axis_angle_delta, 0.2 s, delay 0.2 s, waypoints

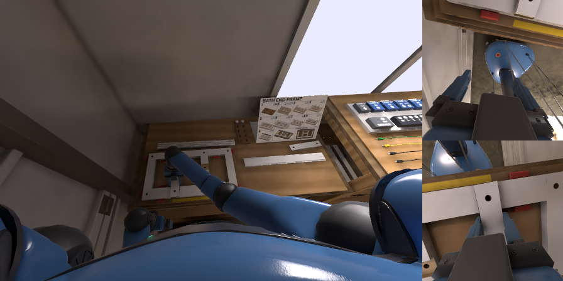R 392 175 855, -26 13 -96, -2 99 14, 44. L 174 220 924, 0 0 -100, 0 -100 0, 94. Base. Head -4 56. Camera 100 -5 1682, 56 -4 -83, -7 -100 0

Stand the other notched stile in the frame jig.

right position: 0.0 -0.4 -0.4; rotation: -0.99 -0.13 -0.07 5.7; gripper: 3.4
left position: 0.1 -0.1 0.0; rotation: 0.47 0.54 -0.70 0.2
base: 0.0 0.0 0.0
